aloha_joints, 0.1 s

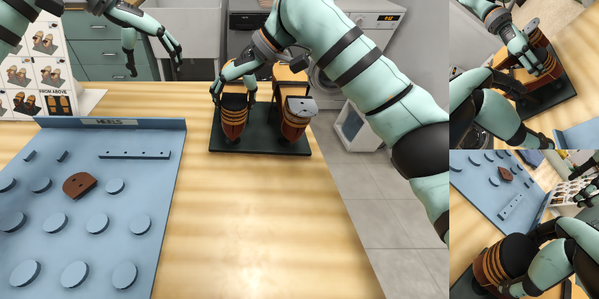R joints 98 35 -38 68 127 -105 -2, 627 -22 141, 1 0 -100, 6 100 0, 54, tips 13 6 104, 18 73 105, 3 73 105. L joints 103 52 -40 67 139 -111 3, 637 137 217, 0 0 -100, -24 97 0, 70, tips 13 2 105, 18 -81 105, 4 -81 105. Torso joints 105. Base. Head 0 29. Camera 257 1 399, 67 0 -74, 0 -100 0
[1.805, 0.902, -0.704, 1.172, 2.421, -1.940, 0.055, 0.87, 0.013, 0.002, 0.105, 0.018, -0.081, 0.105, 0.004, -0.081, 0.105, 1.709, 0.619, -0.670, 1.187, 2.209, -1.836, -0.039, 0.67, 0.013, 0.006, 0.104, 0.018, 0.073, 0.105, 0.003, 0.073, 0.105, 0.105, 0.000, 0.000, 0.000, -0.001, 0.499]

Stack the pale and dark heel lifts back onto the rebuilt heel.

[1.805, 0.902, -0.703, 1.173, 2.421, -1.940, 0.055, 0.87, 0.013, 0.002, 0.105, 0.018, -0.081, 0.105, 0.004, -0.081, 0.105, 1.705, 0.619, -0.670, 1.193, 2.205, -1.832, -0.038, 0.49, 0.013, 0.011, 0.104, 0.018, 0.069, 0.105, 0.003, 0.072, 0.105, 0.105, 0.000, 0.000, 0.000, -0.002, 0.498]
